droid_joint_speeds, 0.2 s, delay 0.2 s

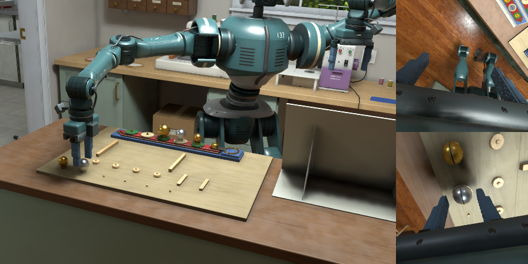R joints 86 71 -100 50 -82 79 -81, 432 -647 59, 0 0 -100, -85 53 0, 49. L joints -33 133 59 113 129 -90 56, 364 204 322, 0 0 -100, 0 -100 0, 110. Torso joints 381. Base. Camera 1588 -613 581, -90 24 -35, 23 97 6

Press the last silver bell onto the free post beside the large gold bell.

[-0.07, -0.02, 0.00, -0.02, 0.03, -0.07, -0.01, 0.55, 0.00, 0.00, 0.00, 0.00, 0.00, 0.00, 0.00, 0.00, 0.000, 0.000, 0.000, 0.00]
